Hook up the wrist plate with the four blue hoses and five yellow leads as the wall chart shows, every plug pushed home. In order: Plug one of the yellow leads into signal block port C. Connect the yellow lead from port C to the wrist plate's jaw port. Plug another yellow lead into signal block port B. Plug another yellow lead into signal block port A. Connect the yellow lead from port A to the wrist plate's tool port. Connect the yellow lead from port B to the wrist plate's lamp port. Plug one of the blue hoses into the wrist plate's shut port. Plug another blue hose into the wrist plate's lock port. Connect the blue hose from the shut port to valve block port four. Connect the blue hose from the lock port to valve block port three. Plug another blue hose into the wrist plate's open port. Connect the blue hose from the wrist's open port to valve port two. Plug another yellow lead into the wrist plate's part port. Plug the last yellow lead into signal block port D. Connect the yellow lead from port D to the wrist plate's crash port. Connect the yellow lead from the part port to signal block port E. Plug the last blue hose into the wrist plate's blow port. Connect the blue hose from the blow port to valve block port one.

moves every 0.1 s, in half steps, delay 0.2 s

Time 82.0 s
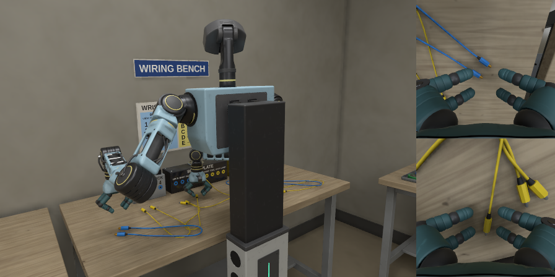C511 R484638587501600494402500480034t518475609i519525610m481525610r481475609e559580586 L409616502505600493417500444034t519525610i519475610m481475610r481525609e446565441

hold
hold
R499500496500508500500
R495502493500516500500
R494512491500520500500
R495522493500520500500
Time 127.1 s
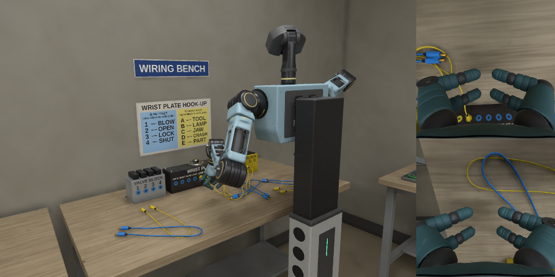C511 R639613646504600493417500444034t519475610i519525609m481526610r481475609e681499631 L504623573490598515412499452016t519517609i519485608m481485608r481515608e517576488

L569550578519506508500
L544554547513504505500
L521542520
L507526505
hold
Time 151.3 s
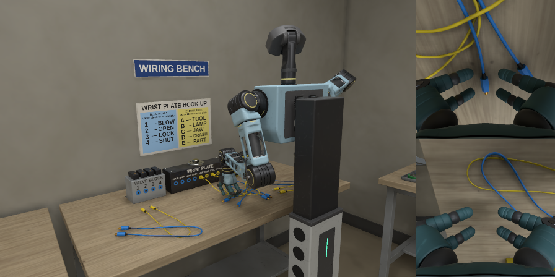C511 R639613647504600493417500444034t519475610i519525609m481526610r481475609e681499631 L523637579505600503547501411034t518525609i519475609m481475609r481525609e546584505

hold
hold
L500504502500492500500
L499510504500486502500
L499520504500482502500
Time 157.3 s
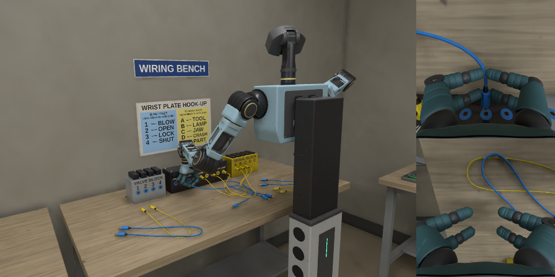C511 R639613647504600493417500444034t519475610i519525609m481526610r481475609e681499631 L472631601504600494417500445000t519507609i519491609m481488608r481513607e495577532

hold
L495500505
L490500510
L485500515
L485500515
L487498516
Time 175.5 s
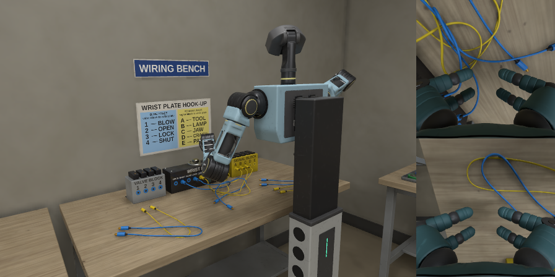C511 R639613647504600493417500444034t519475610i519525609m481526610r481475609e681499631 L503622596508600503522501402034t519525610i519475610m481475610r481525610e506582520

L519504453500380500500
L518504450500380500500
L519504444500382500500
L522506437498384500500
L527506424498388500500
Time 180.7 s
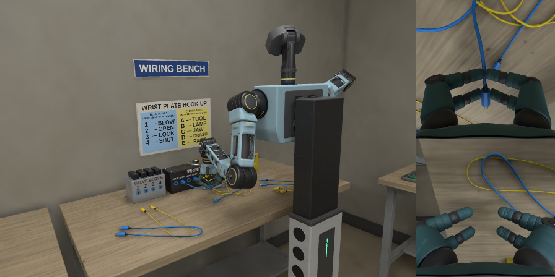C511 R639613647504600493417500444034t519475610i519525609m481526610r481475609e681499631 L497623577502600507596500474000t519506609i519491609m481488608r481513607e526585504

L432500493502610498500
L430498491502612498500
L427498490502612500500
L425498490502612500500
L423498489500610500500
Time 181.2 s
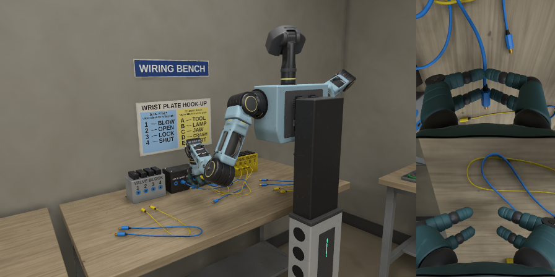C511 R639613647504600493417500444034t519475610i519525609m481526610r481475609e681499631 L484623577508600504551499414000t519506609i519492609m481488608r481513607e506579503

L419498489500610500500
L416498490500612500500
L414498490500612498500
L410500493500612498500
L409506497502608500500
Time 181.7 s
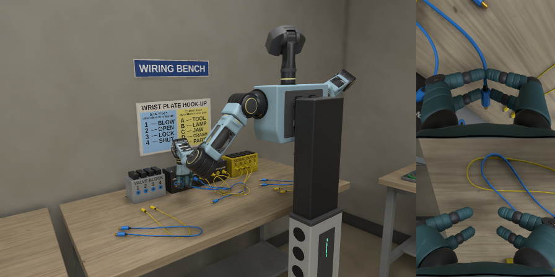C511 R639613646504600493417500444034t519475610i519525609m481526610r481475609e681499631 L470623575509600498484500401000t519506609i519492609m481488608r481513607e490569504

L412526514502590500500
L419546531502568500500
L435548545500542502500
L450538550
L471520537
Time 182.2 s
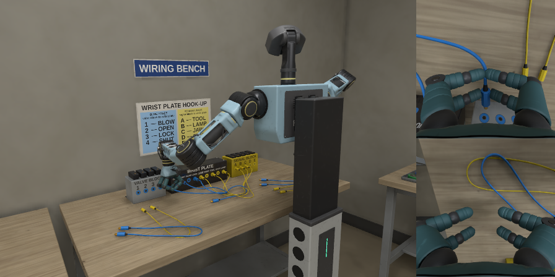C511 R639613646504600493417500444034t519475610i519525609m481526610r481475609e681499631 L452625575507600493423501436000t519505609i519492609m481488608r481513607e481563512

L488508522502502502500
hold
hold
hold
hold
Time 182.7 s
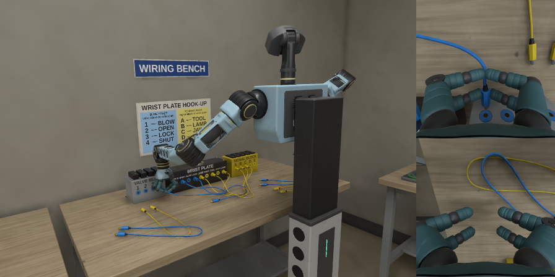C511 R639613647504600493417500444034t519475610i519525609m481526610r481475609e681499631 L444632583506599492415500447000t519505609i519492609m481488608r481513607e481564523

hold
hold
hold
L502498498
hold
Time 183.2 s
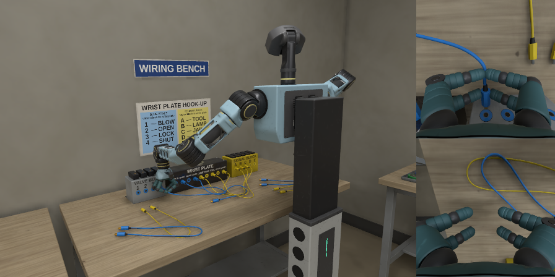C511 R639613647504600493417500444034t519475610i519525609m481526610r481475609e681499631 L444632583505600492415500447000t519505609i519492609m481488608r481513607e481564523

hold
hold
hold
hold
hold
hold
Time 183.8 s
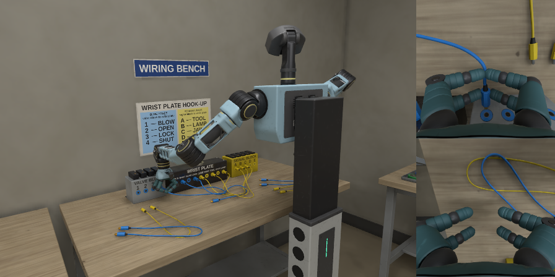C511 R639613647504600493417500444034t519475610i519525609m481526610r481475609e681499631 L444632583505600492415500447000t519505609i519492609m481488608r481513607e481564523

hold
hold
hold
hold
hold
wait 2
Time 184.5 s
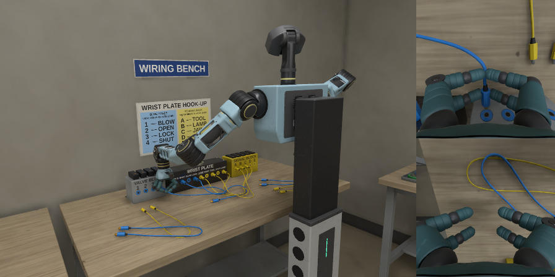C511 R639613646504600493417500444034t519475610i519525609m481526610r481475609e681499631 L444632583505600492415500447000t519505609i519492609m481488608r481513607e481564523

hold
L495498505
L490496512
L487496516
L489496516
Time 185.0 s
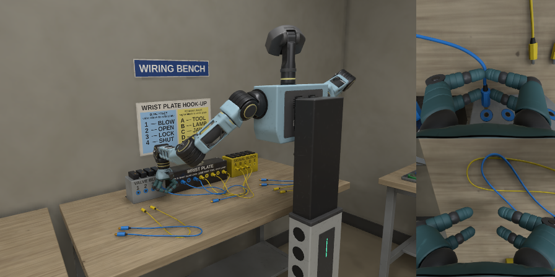C511 R639613646504600493417500444034t519475610i519525609m481526610r481475609e681499631 L444632583505600492415500447000t519505609i519492609m481488608r481513607e481564523

L489496516
L489498516
L489498516
L488498518
L486500518
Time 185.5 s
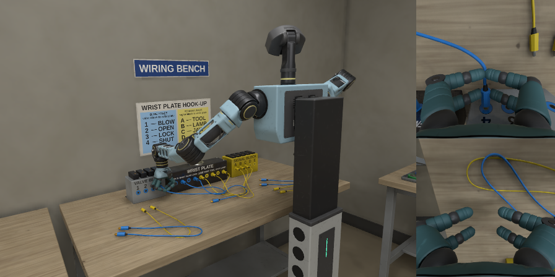C511 R639613646504600493417500444034t519475610i519525609m481526610r481475609e681499631 L442631586505600492415500447000t519505609i519492609m481488608r481513607e480564528

L486500518
hold
hold
L498500502
L503498494
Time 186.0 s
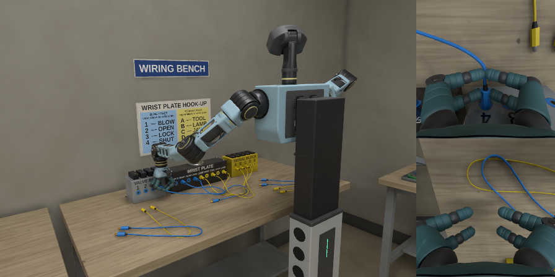C511 R640613646504600493417500444034t519475610i519525609m481526610r481475609e681499631 L440631588505600492415500447000t519505609i519492609m481487608r481512608e480563531

L503498494
hold
L503498496
hold
L503498496500502500500
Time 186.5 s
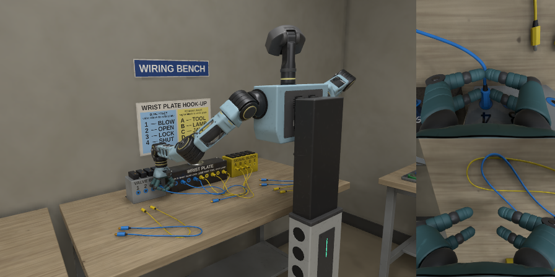C511 R639613647504600493417500444034t519475610i519525609m481526610r481475609e681499631 L440631588505600492415500447000t519505609i519492609m481488608r481512608e480563530

hold
hold
hold
Lt500494494i500510491m500510493r500491493
Lt500504498i500500497m500501498r500499498
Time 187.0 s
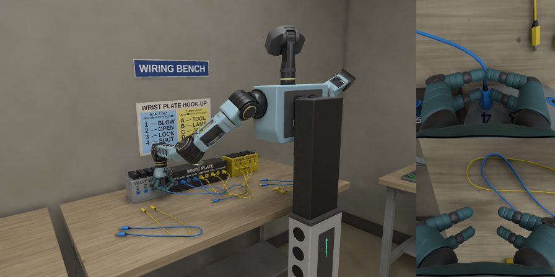C511 R639613647504600493417500444034t519475610i519525609m481526610r481475609e681499631 L440631588505600492415500447000t519505609i519492609m481488608r481512608e480563530

Lt500513500i500487500m500491501r500509501
Lt500516501i500482501m500487502r500512502
Lt500517502i500482501m500487502r500513502
Lt500510501i500490501m500492501r500507501
Lt500504500i500497500m500497500
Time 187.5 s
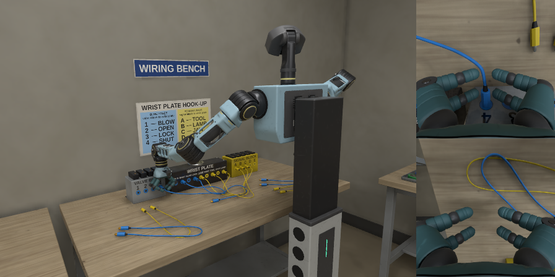C511 R639613646504600493417500444034t519475610i519525609m481526610r481475609e681498631 L441631588505600492415500447022t519519609i519480609m481479609r481521609e480563529

L500500500
L500490498
L500474498
L512456482500498500500
L530444459
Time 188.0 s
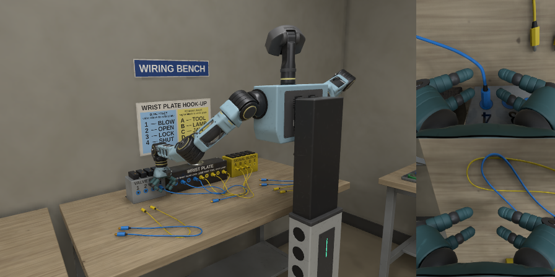C511 R639613647504600493417500444034t519475610i519525609m481526610r481475609e681499631 L441630588505600492415500448034t519525609i519475609m481475609r481525609e480563530

L560448442502486500500
L590462442502466500500
L615480452500444500500e532520416
L628494471500430498500
L631502486498422498500
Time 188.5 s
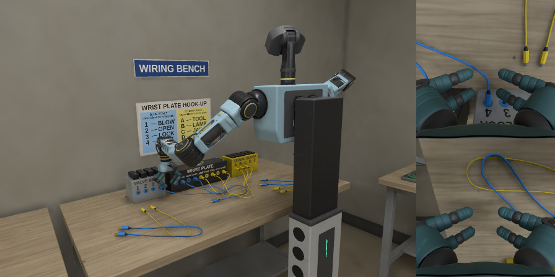C511 R639613646504600493417500444034t519475610i519525609m481526610r481475609e681499631 L450621581504600494421500439034t519525609i519475609m481475609r481525609e480563516

L629506494498418498500
L629506498500416498500
L627508497500414498500
L626506499500414498500
L624506499500416498500
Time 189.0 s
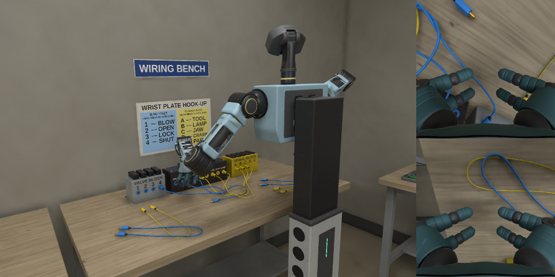C511 R639613647504600493417500444034t519475610i519525609m481526610r481475609e681499631 L476622578506600497463500407034t519525609i519475609m481475609r481525609e489570506

L622508501500416498500e587548492
L618512502500416498500
L608526500500422498500
L596548500500432500500
L571566499500448500500
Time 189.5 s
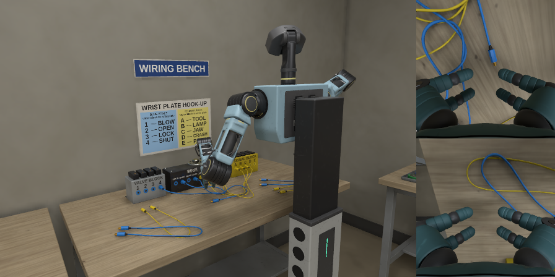C511 R639613647504600493417500444034t519475610i519525609m481526610r481475609e681499631 L500624579507600502521500402034t519525609i519475609m481475609r481525609e505579503

L543574498
L519560497
L507538497
L501518496
hold
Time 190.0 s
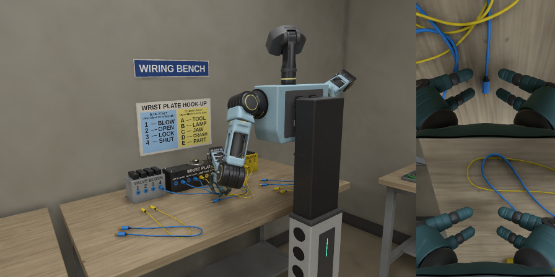C511 R639613647504600493417500444034t519475610i519525609m481526610r481475609e681499631 L511636579507600503547499412034t519525609i519475609m481475609r481525609e518583502

hold
hold
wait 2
L499514496502502498500t500495500i500505500m500505500r500495500
L499528496502506498500
L499534496
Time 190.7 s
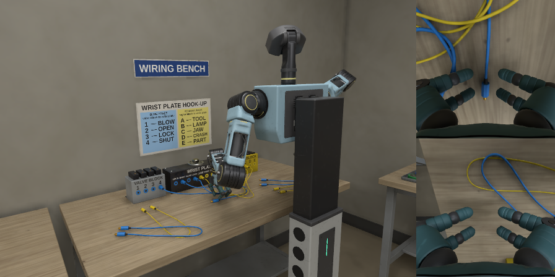C511 R639613647504600493417500444034t519475610i519525609m481526610r481475609e681499631 L511637579507600503547500412034t519525609i519475609m481475609r481525609e518583502

L499532496t500495500i500505500m500505500r500495500
L501520496500502500500t500495500i500505500m500505500r500495500
Lt500495500i500505500m500505500r500495500
L501506496t500495500i500505500m500505500r500495500
Lt500495500i500505500m500505501r500495501
